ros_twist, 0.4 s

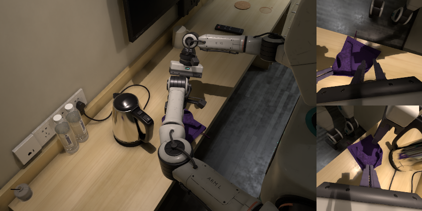R 559 -232 828, -8 48 -87, 83 52 21, 3. L 495 -99 812, 2 1 -100, -40 92 0, 29. Camera 151 481 1739, 39 -53 -75, -84 -54 -5

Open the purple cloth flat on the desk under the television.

right_twist: {linear: {x: 0.000, y: 0.000, z: 0.000}, angular: {x: 0.00, y: 0.00, z: 0.00}}
right_gripper: {position: 0.006}
left_twist: {linear: {x: -0.008, y: 0.012, z: 0.021}, angular: {x: -0.02, y: 0.03, z: 0.20}}
left_gripper: {position: 0.029}
